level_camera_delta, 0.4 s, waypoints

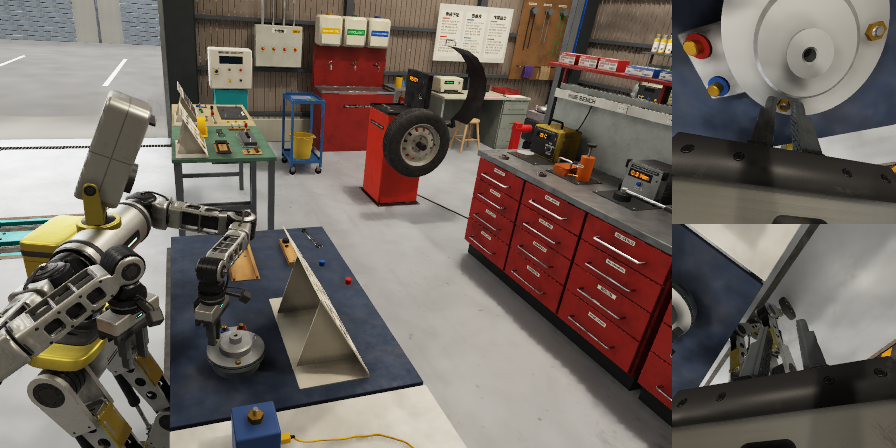R -358 654 758, 0 100 0, -39 0 -92, 29. L -273 817 1035, 0 100 0, -18 0 -98, 18. Base. Camera 886, 3 41 91, 100 -6 0

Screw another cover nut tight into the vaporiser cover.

R500500500 L500500501500448500500 B500500500
